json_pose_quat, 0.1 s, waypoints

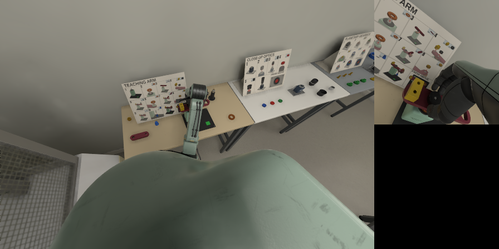R 517 -350 176, -1 0 -100, 90 -45 -1, 36, tips 19 29 148, 31 84 150, 8 83 150, -13 48 80. Base. Head -34 60. Camera 85 -37 830, 41 -28 -87, -56 -83 0
{"arm": {"position": [0.517, -0.350, 0.176], "rotation": [0.001, -0.850, -0.526, 0.005], "gripper": 0.036, "thumb": [0.019, 0.029, 0.148], "index": [0.031, 0.084, 0.150], "middle": [0.008, 0.083, 0.150], "ring": [-0.013, 0.048, 0.080]}, "base": [0.000, 0.000, 0.000], "head": [-0.595, 1.049]}

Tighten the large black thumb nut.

{"arm": {"position": [0.517, -0.351, 0.175], "rotation": [0.001, -0.682, -0.731, 0.001], "gripper": 0.028, "thumb": [0.019, 0.033, 0.148], "index": [0.031, 0.080, 0.150], "middle": [0.008, 0.078, 0.150], "ring": [-0.013, 0.049, 0.079]}, "base": [0.000, 0.000, -0.001], "head": [-0.592, 1.049]}
